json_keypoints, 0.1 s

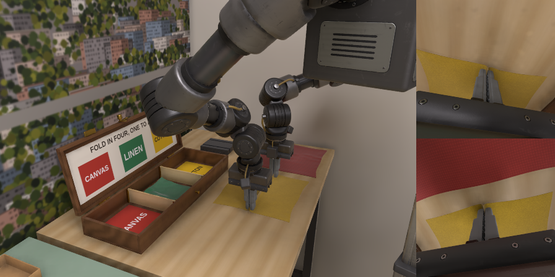R 411 -184 14, 2 -7 -100, -95 -30 0, 2. L 341 33 15, 5 -14 -99, 95 30 0, 2. Base. Camera -197 745 553, 66 -66 -35, -71 -70 -1
{"right": {"points": [408.0, -176.3, 133.4, 421.1, -181.0, 13.7, 400.2, -187.6, 13.7]}, "left": {"points": [335.7, 49.5, 133.3, 351.6, 36.3, 14.5, 330.8, 29.7, 14.5]}, "base": [0.0, 0.0, 0.000]}

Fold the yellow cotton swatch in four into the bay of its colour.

{"right": {"points": [408.9, -178.6, 155.3, 416.4, -183.7, 35.2, 397.4, -189.7, 35.9]}, "left": {"points": [334.5, 53.4, 154.6, 346.7, 36.1, 36.0, 327.6, 30.2, 36.6]}}
